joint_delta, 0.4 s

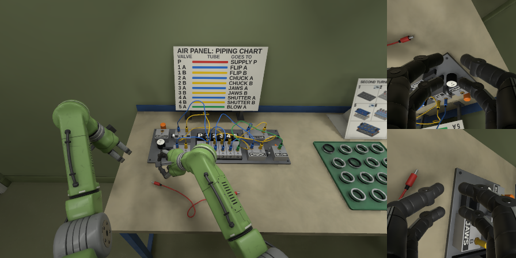R joints -27 -24 75 54 41 -76 27, 537 116 105, 43 55 -72, 80 13 58, 17, tips 18 -17 146, 18 17 146, -18 17 147, -18 -17 147. L joints 17 -3 64 63 78 -150 -77, 551 276 159, 24 -20 -95, 64 77 0, 21, tips 18 19 147, 18 -18 147, -18 -18 147, -18 18 147. Torso joints 769. Base. Head 0 46. Camera 114 1 737, 70 0 -72, 0 -100 0

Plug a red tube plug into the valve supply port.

R515510461479582582526501t500499500i500500500m500500500r500500500 Lt500500500i500501500m500500500r500500500 B500500500
